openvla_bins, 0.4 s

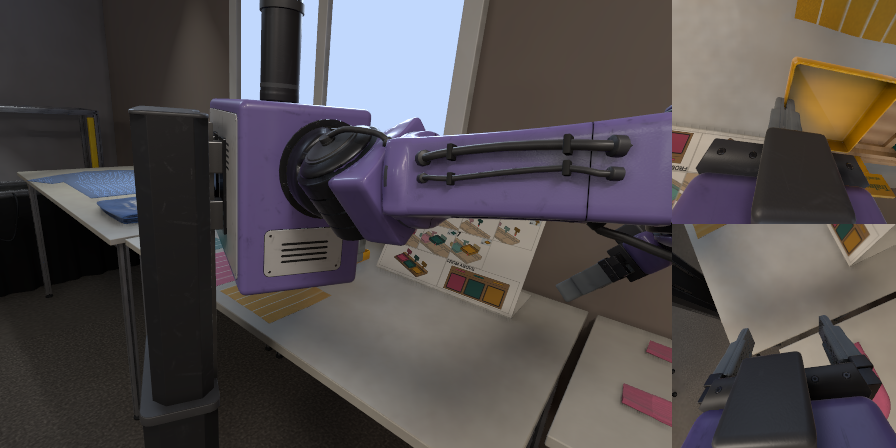R 388 93 579, -41 55 73, 83 -10 54, 94. L 59 93 1051, -7 96 29, -75 -24 62, 2. Base. Camera 473, 8 -95 -29

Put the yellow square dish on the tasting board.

128 128 128 128 128 128 255 92 108 182 128 128 128 1 128 128 128
